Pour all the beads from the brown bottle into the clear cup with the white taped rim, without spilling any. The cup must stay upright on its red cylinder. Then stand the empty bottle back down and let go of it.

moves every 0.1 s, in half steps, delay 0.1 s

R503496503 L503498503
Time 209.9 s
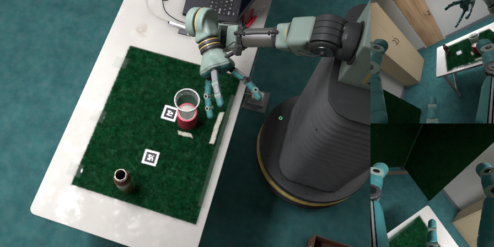C569 R526759366530521407405493468142t500418647i571541647m429541647e524809449 L633736308402516515515501599142t500582647i571459647m429459647e728784304

R504498501
R510500500501496496500
R519502498502490490500
R531506496502480480500
R546508495504472472500e502520470
R560510495506462462500e503526458
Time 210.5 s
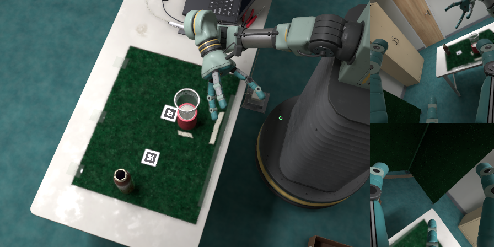C569 R529760366537520409407500462142t500418647i571541647m429541647e524809448 L633736308402516515515501599142t500582647i571459647m429459647e728784304

R572506497507452457500e503530446
R582500501508442451500e505532438
R589492507509432447500e507532428
R593484516512422443500e507532418
R591474525514410442500e509528408
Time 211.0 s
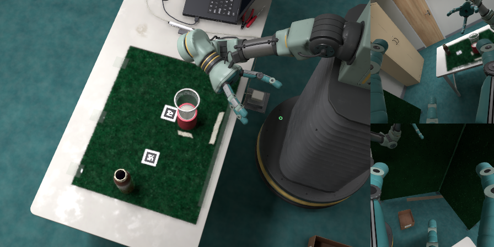C569 R545760366572506431432529433142t500418647i571541647m429541647e525815438 L633735308402517515515501599142t500582647i571459647m429459647e728784303

R582464538514402444500e510524398
R566454545513394448500e512518388
R546448551514388452500
R526444551513382458500
R505440546512380464500
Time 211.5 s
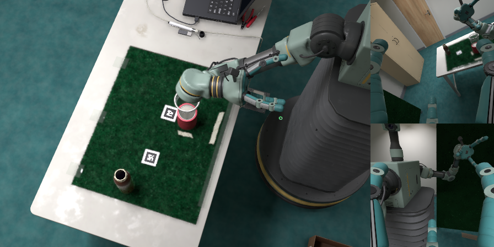C569 R559752375597477493506551414142t500418647i571541647m429541647e527820418 L633736308402516515515501599142t500582647i571459647m429459647e728784304

R498430530504394460500e530500371
R497418516498412453500e545506377
R501410504497428446500e560512382
R504408499501432447500e572514382
R505410495507434450500e579512388
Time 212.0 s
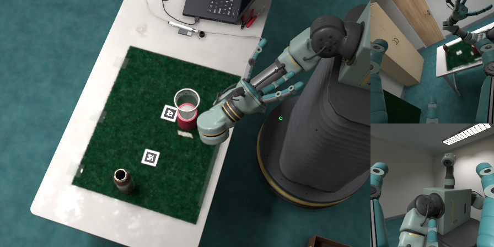C569 R558737382570451552571539442142t500418647i571541647m429541647e533821393 L633736308402516515515501599142t500582647i571459647m429459647e728784304

R504416491511432457500e584508395
R503424486515434466500e581504407
R501432484516436475500e577500418
R502440482514440481500e570496429
R503448484513448486500e562494442
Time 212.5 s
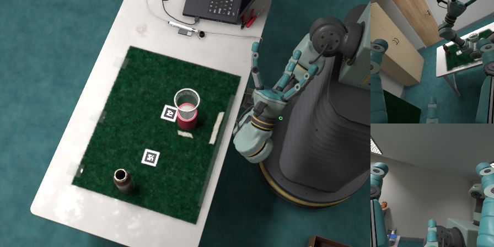C569 R557719379521432570598519488142t500418647i571541647m429541647e551821369 L633736308402516515515501599142t500582647i571459647m429459647e728784304

R505456485512456492500e551494454
R504466489509466496500e540494466
R504478493507478497500
R502486498502488498500
hold
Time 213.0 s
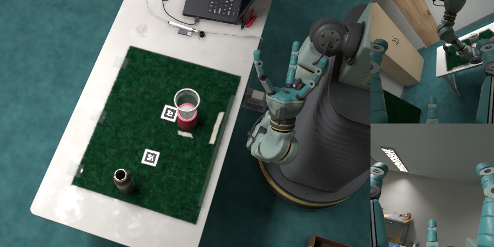C569 R558713376503428569598515511142t500418647i571541647m429541647e558820362 L633736308402516515515501599142t500582647i571459647m429459647e728784304

R499496504500498500500
hold
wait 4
R501496506
hold
hold
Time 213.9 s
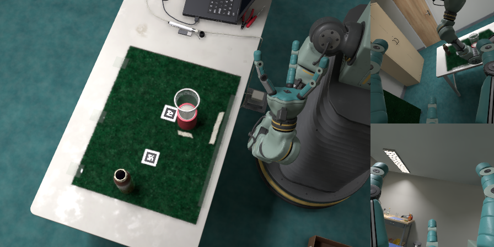C569 R557713376502428569598515513142t500418647i571541647m429541647e559820362 L633736308402516515515501599142t500582647i571459647m429459647e728784304

hold
hold
R476512509495494493500t500501500
R449528518492486488500i499500500m501500500
R419548524488478481500t500505502i493496503m507496503
R402558526485472476500t500501500i499499500m501499500
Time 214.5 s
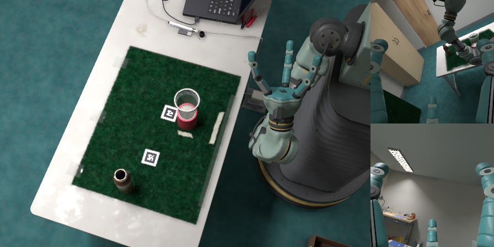C569 R553715378497429571598512517142t500419647i570541647m430541647e560821362 L633736308402516515515501599142t500582647i571459647m429459647e728784304

R395568525482470472500t500505501i493496502m507496502
R391574522480470469500t500499499i502501499m498501499e531524507
R392578518480468469500t500505501i493496502m507496502
R391582513480468471500t500498499i503502498m497502498
R394586510480468471500t500504501i496498501m504498501
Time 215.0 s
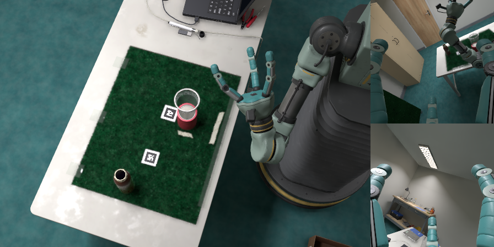C569 R531730382469441575593497536134t500424648i564537649m436537649e566826364 L633736308402516515515501599142t500582647i571459647m429459647e728784304

R395588504480470471500t500498499i504502498m496502498
R400590501482470470500
R401592495482468470500t500499499
R404596490480468469500t500500499i501500499m499500499
R407598486480468471500t500501500i500501500m500501500e510514512
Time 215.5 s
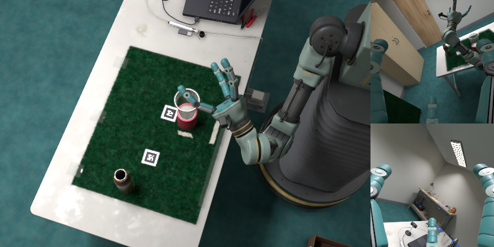C569 R509749382443460572582485556139t500423647i567539647m433539647e570830366 L633736308402516515515501599142t500582647i571459647m429459647e728784304

R412600483480468469500i499500500m501500500e505514515
R414602480480468469500
R418602474480468469500t500506501i493496502m507496502
R423604469480468469500t500501500i498499500m502499500
R426606464480466469500t500507501i491494502m509494502
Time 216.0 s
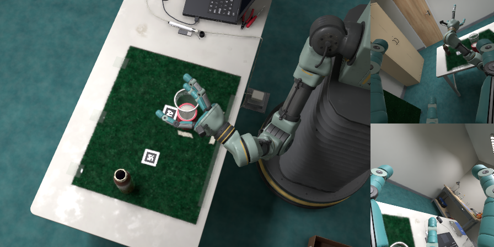C569 R490770377423483561564479574132t500426647i564537648m436537648e572833369 L633736308402516515515501599142t500582647i571459647m429459647e728784304

R430608463480466469500t500499499i501500499m499500499
R435608458480466469500t500505501i493496501m507496501
R440610455480466469500t500497499i504502498m496502498
R447610452480466469500
R452608449478466469500t500498499i504502499m496502499
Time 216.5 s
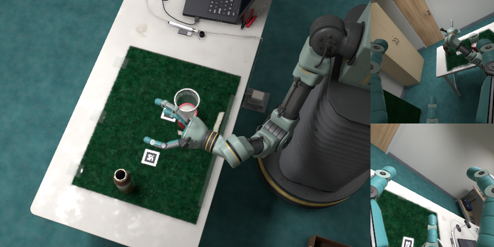C569 R476793368410508542540479589125t500428647i560535648m440535648e571836373 L633736308402516515515501599142t500582647i571459647m429459647e728784304

R458606446478466469500
R465604443478466469500
R472604441480466467500i499500500m501500500
R476600440480466469500t500501500i500501500m500501500
R482596439480468469500t500506501i495497501m505497501
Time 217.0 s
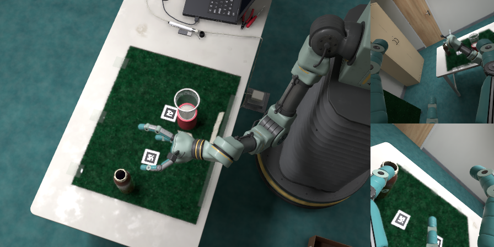C569 R468816356407532518514487598129t500427647i563536647m437536647e569838378 L633736308402516515515501599142t500582647i571459647m429459647e728784304

R488592442480468469500t500502500i499499500m501499500
R493578447483472474500t500507501i491494502m509494502
R497562458486476479500t500498500i501501500m499501500
R500538473491484486500i502501499m498501499
Rt500496499
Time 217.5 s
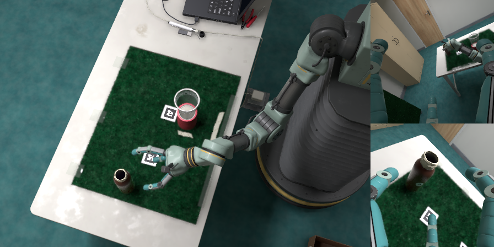C569 R465833344413549495494498600120t500432647i558534648m441534648e566839382 L633736308402516515515501599142t500582647i571459647m429459647e728784304

R503504497
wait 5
R500496500
hold
hold
R502496500
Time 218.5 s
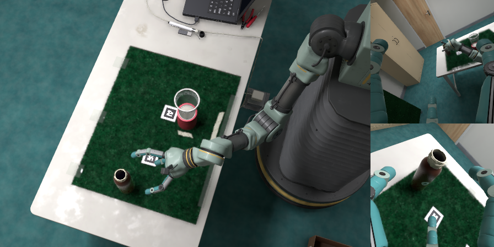C569 R466835343415551492491500600126t500429646i561535647m439535647e566839383 L633736308402516515515501599142t500582647i571459647m429459647e728784304

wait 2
R484522501498500510500
R465546501497500522500
R451566502497500534500
R444566502495500542500
R444560502494500546500
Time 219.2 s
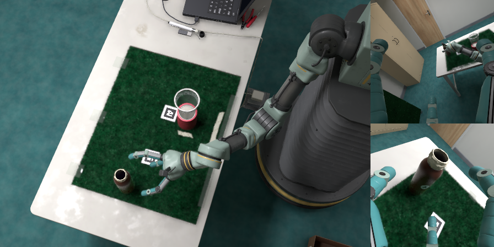C569 R461840342410543493492500600126t500429646i561535647m438535647e566841387 L633736308402516515515501599142t500582647i571459647m429459647e728784304

R443554498494498548500
R436546494495496544500
R426542490496496538500t500502500i499500500m501500500
R417532488497496526500t500511500i492496500m508496500
R410522489497498516500t500513500i490494500m510494500
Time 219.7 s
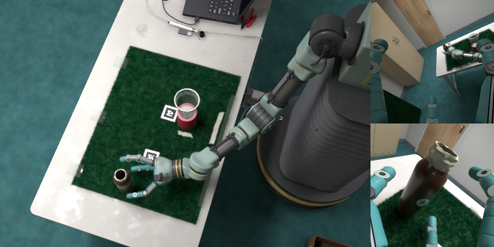C569 R448850342401514492492500600125t500429646i561535647m439535647e561840391 L633736308402516515515501599142t500582647i571459647m429459647e728784304

R417512495i490494500m510494500
R433504500500500502500t500505500i490494500m510494500
R456498503t500503500i490494500m510494500
R477496503t500504500i490494500m510494500
Rt500506500i490494500m510494500
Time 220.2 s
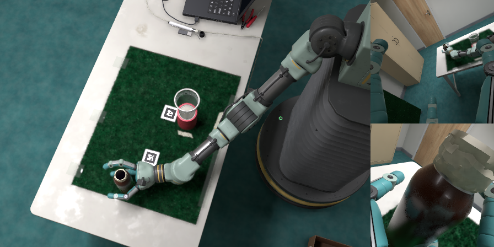C569 R432854340401507491491500600094t500443647i546527647m453527647e544828387 L633736308402516515515501599142t500582647i571459647m429459647e728784304

Rt500508500i490494500m510494500
Rt500509500i489494500m511494500
Rt500511500i489494500m511494500
R503494503t500512500i489494500m511494500
Rt500512500i489494500m511494500
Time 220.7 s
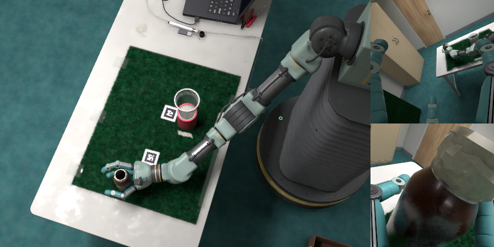C569 R431854340401507491491500600062t500455647i531518647m469518647e542826386 L633736308402516515515501599142t500582647i571459647m429459647e728784304

Rt500512500i489494500m511494500
Rt500512500i489494500m511494500
Rt500512500i495497500m505497500
Rt500512500i495497500m505497500
Rt500505498i490494495m509495495
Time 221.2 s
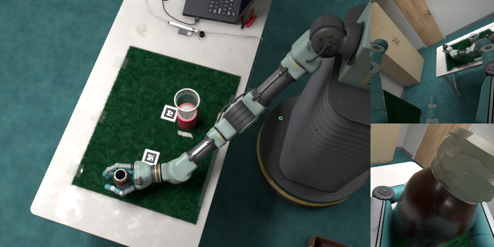C569 R431854340401507491491500600027t500474647i516510647m484510647e542826386 L633736308402516515515501599142t500582647i571459647m429459647e728784304

Rt500514492i475485483m524486484
Rt500523485i467480471m533481472
Rt500523485i475484477m525485478
R503494503t500519490i475488480m525489481
R505494503t500516492
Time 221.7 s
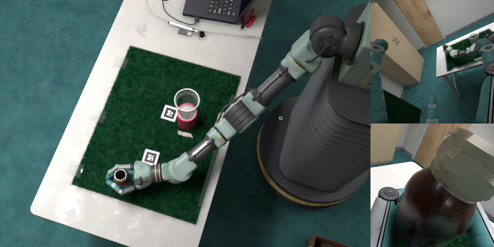C569 R431854340401507491491500600000t500488639i505500639m495500639e542826386 L633736308402516515515501599142t500582647i571459647m429459647e728784304

Ri474489480
hold
hold
R503490503
R505468503
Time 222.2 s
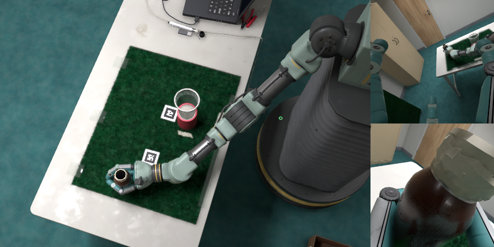C569 R431854340401507491491500600000t500489640i505501640m495501640e543827387 L633736308402516515515501599142t500582647i571459647m429459647e728784304

R510440510498502500500
R521412527494510501500
R531396547490518500500
R540400564484530501500i473489478m525490480
R544412571479536502500
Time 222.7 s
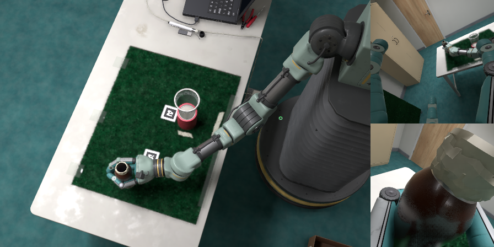C569 R434841344400507496497504600000t500488640i505501640m495501640e550832387 L633736308402516515515501599142t500582647i571459647m429459647e728784304

R548430572475542503500
R548442572472542504500
R547450567472544506500
R547454565472544508500
R546458563471542510500
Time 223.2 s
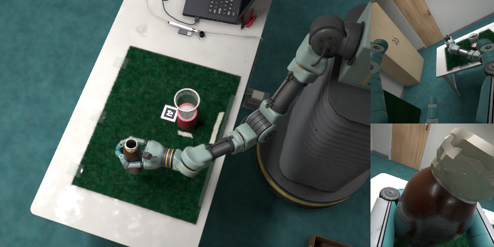C569 R443828359403507522523521595000t500488640i505501640m495501640e560836381 L633736308402516515515501599142t500582647i571459647m429459647e728784304

R546462561471542510500
R546464561471540512500i473489477m526491480
R547468559470540514500
R547470557472540518500
R547474557471538520500
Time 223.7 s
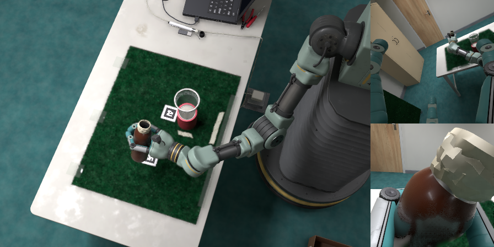C569 R453822372412507547545542579000t500489640i505501640m495501640e565835376 L633736308402516515515501599142t500582647i571459647m429459647e728784304

R546476555471536522500
R544480552468534524500
R543480550467532528500
R541484548469528530500
R540488543469524532500
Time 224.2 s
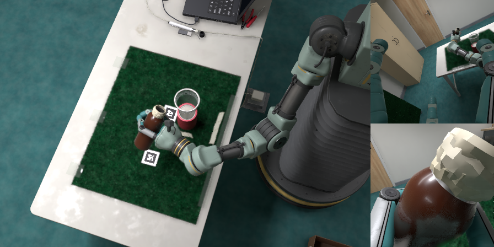C569 R462818383425505565553564556000t500489640i505501640m495501640e568834373 L633736308402516515515501599142t500582647i571459647m429459647e728784304

R537490539471518533500i472489476
R530492531473512529500
R524494523476508526500
hold
hold
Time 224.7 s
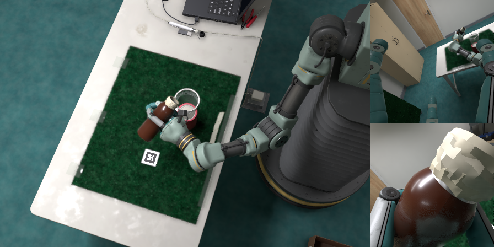C569 R468817390431504572542583536000t500489640i505501640m495501640e570837376 L633736308402516515515501599142t500582647i571459647m429459647e728784304

hold
hold
hold
Rt500517490i474486477m526487478
hold
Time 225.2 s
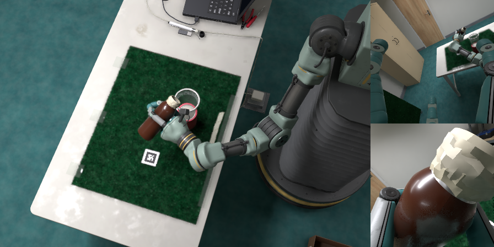C569 R469817390431504572541584535000t500489640i505501640m495501640e570837376 L633736308402516515515501599142t500582647i571459647m429459647e728784304

R500498502498500502500
hold
hold
hold
R502498502
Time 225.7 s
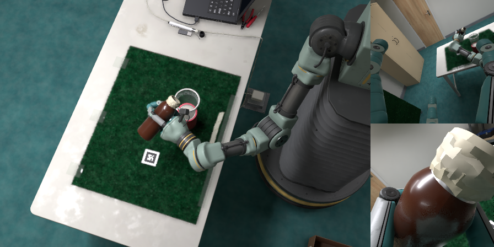C569 R469817390431504572540585534000t500489640i505500640m496500640e569837376 L633736308402516515515501599142t500582647i571459647m429459647e728784304

hold
hold
hold
hold
hold
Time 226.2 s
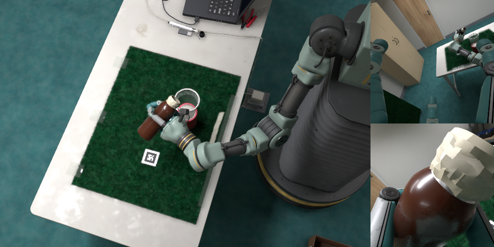C569 R469817390431504572540585534000t500489640i505500640m496500640e570837376 L633736308402516515515501599142t500582647i571459647m429459647e728784304

R503500505492500509500
R505502507484500519500
R506504509476500528500
R508504512471500533500
R508496512470500535500
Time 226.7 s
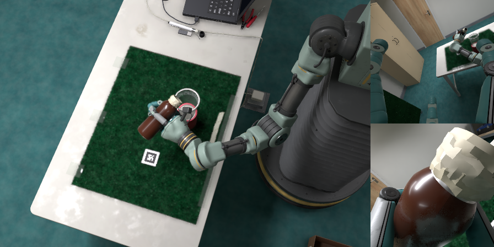C569 R469818391431503572531591527000t500489640i505500640m496500640e570838378 L633736308402516515515501599142t500582647i571459647m429459647e728784304

R506488511468500536500
R506480509467500538500
R507476508467500538500
R507478508470500536500
R507478506471500533500
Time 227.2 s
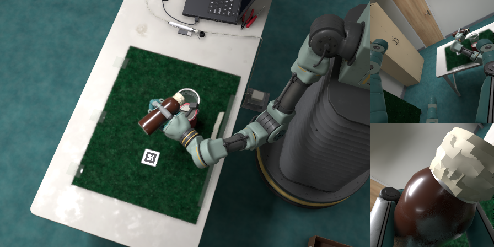C569 R470816392430501572507600506000t500489640i505500640m496500640e569840383 L633736308402516515515501599142t500582647i571459647m429459647e728784304

R507482506475500529500
R507484508478500526500
R505486507481500523500
R505486505481500521500
R505488505481500521500
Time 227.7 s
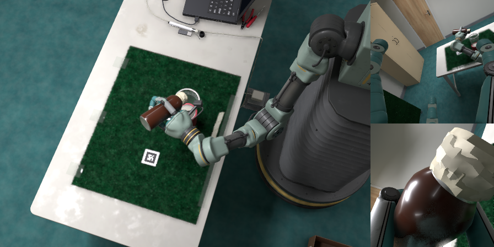C569 R471813393430499572487599489000t500489640i505500640m496500640e567841386 L633736308402516515515501599142t500582647i571459647m429459647e728784304

R505490505481500521500
R505490505481500521500
R505490505481500521500
R507490506481500521500
R507490508483502521500
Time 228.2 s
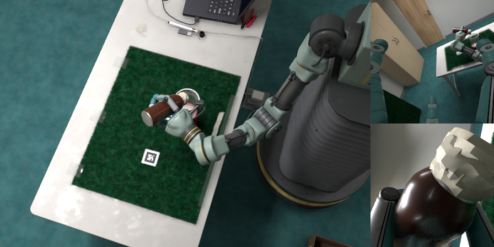C569 R472811394430498572473594477000t500489640i505500640m496500640e567841387 L633736308402516515515501599142t500582647i571459647m429459647e728784304

R509490508484502519500
R507490508484500519500
R509490508481500521500
R509490508481500521500
R509488508481500521500
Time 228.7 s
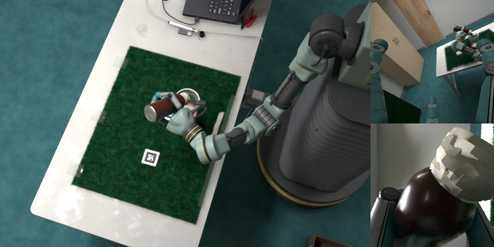C569 R474810395431496572460585466000t500489640i505500640m496500640e566842389 L633736308402516515515501599142t500582647i571459647m429459647e728784304

R509488508484500519500
R510488510484500519500
R510488510483500521500
R512486511481500521500
R512484511481500523500
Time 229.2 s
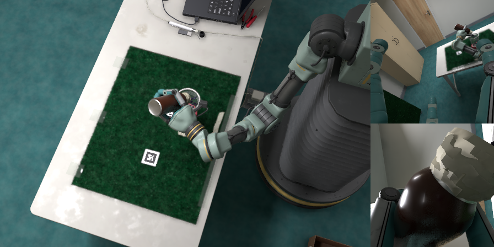C569 R475808397432495573449574457000t500489640i505500640m496500640e565843391 L633736308402516515515501599142t500582647i571459647m429459647e728784304

R512482511479500522500
R514482513479500524500
R514482513481500523500
R514484513481500521500
R510488510486500516500
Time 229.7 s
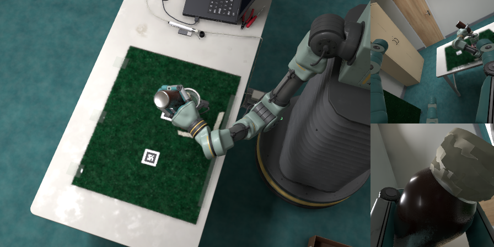C569 R478805399432494573438559448000t500489640i505500640m496500640e565843394 L633736308402516515515501599142t500582647i571459647m429459647e728784304

hold
hold
hold
hold
hold
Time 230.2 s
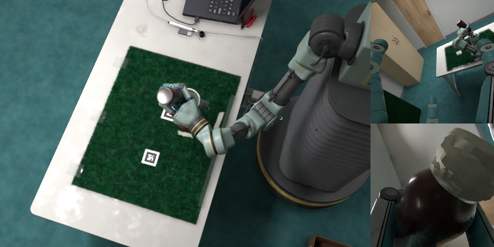C569 R479804399433494574435553445000t500489640i505500640m496500640e565843395 L633736308402516515515501599142t500582647i571459647m429459647e728784304

hold
hold
hold
R495502497508500490500
R490506492517500479500
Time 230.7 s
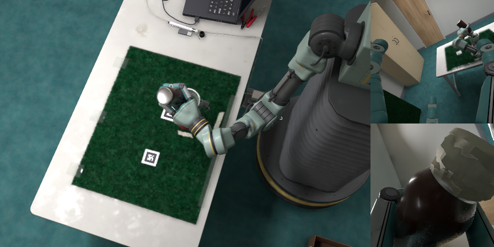C569 R479804399433494574435553445000t500489640i505500640m496500640e565843395 L633736308402516515515501599142t500582647i571459647m429459647e728784304

R484512486525500471500
R483514486530500465500
R483514486533500462500
R484512486533500462500
R486510489533500462500
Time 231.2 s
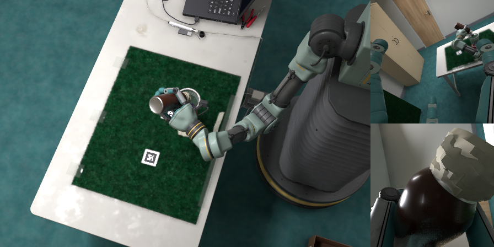C569 R475807396432495573449575457000t500489640i505500640m496500640e565843392 L633736308402516515515501599142t500582647i571459647m429459647e728784304

R486508489533500460500
R488508491533500460500
R490508492533500460500
R491508492533500462500
R493506494533498462500
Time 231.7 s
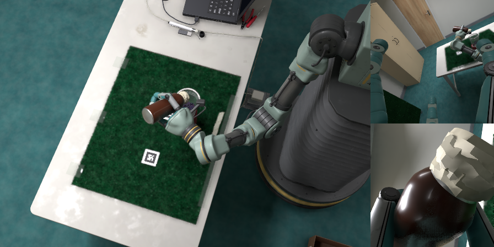C569 R472809394431498572473593477000t500489640i505500640m496500640e566841387 L633736308402516515515501599142t500582647i571459647m429459647e728784304

R493508494533498462500
R493512494533500460500
R495516497533500460500
R495516495533500462500
R495518497533500462500
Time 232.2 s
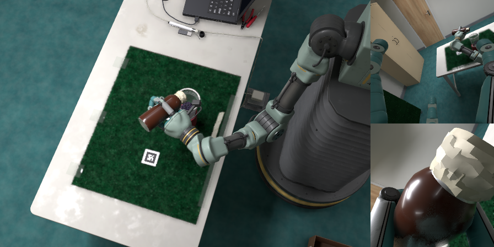C569 R471812393430500572500600500000t500489640i505500640m496500640e567840383 L633736308402516515515501599142t500582647i571459647m429459647e728784304

R493520494533500462500
R491516494533500460500
R491510492533500460500
R491500492533500462500
R490496492533498462500
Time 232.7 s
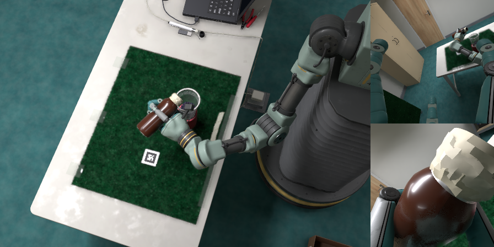C569 R469815391431502572527594523000t500489640i505500640m496500640e569838379 L633736308402516515515501599142t500582647i571459647m429459647e728784304

R484494488533496462500
R479498481533494462500
R473502474533490462500
R468506467532486464500
R465510462531480468500
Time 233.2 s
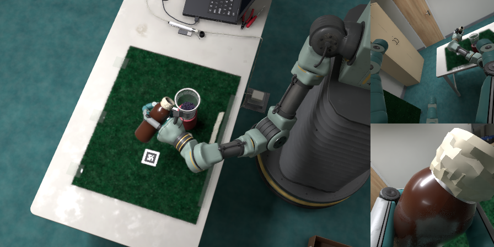C569 R464816387429505570550573546000t500489640i505500640m496500640e567834373 L633736308402516515515501599142t500582647i571459647m429459647e728784304

R462512457531474470500
R461516455533470472500
R459518452530468474500
R457522450529466478500
R458522448529464480500
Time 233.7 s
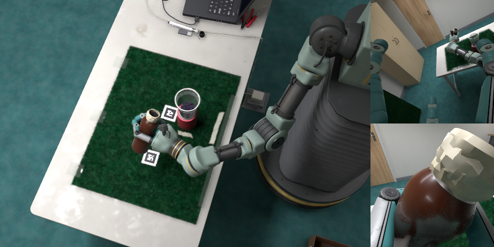C569 R456819378419506558552553567000t500488640i505500640m496500640e566833373 L633736308402516515515501599142t500582647i571459647m429459647e728784304

R456524446530462482500
R457526444530460484500
R457528442530458486500
R458530440527458487500e475506531
R460532440529458490500
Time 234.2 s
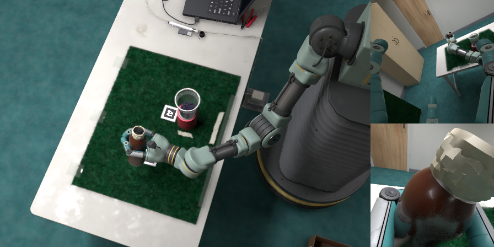C569 R447825365407506536536530588000t500489640i505500640m496500640e563834377 L633736308402516515515501599142t500582647i571459647m429459647e728784304

R458536440528458492500
R458542438528456494500
R458550436528456496500
R457562432527456498500
R457574432525458499500
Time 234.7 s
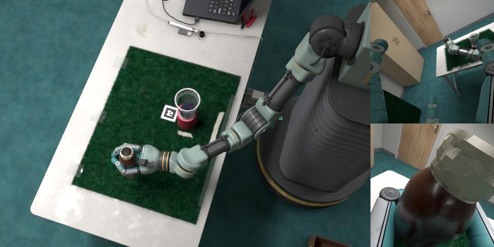C569 R438834351401507509509510599000t500488640i505500640m496500640e557835384 L633736308402516515515501599142t500582647i571459647m429459647e728784304

R463586441516468499500
R473590455510478500500
R485578474504488499500
R492558490
R498532500
